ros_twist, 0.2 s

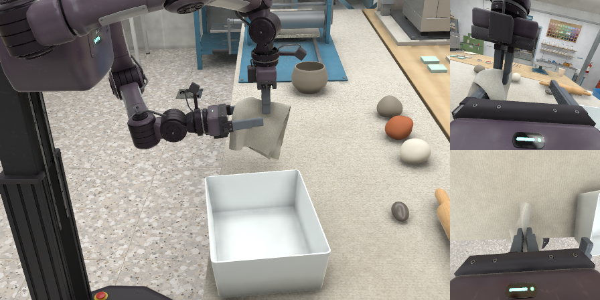R 514 82 172, 0 0 -100, 5 -100 0, 7. L 491 25 180, 99 10 8, 9 -99 13, 109. Camera 516 -1153 721, -8 88 -48, 100 7 -5

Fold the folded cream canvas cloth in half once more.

right_twist: {linear: {x: 0.000, y: 0.000, z: 0.000}, angular: {x: 0.00, y: 0.00, z: 0.00}}
right_gripper: {position: 0.008}
left_twist: {linear: {x: -0.025, y: -0.002, z: -0.015}, angular: {x: 0.01, y: 0.02, z: -0.01}}
left_gripper: {position: 0.109}
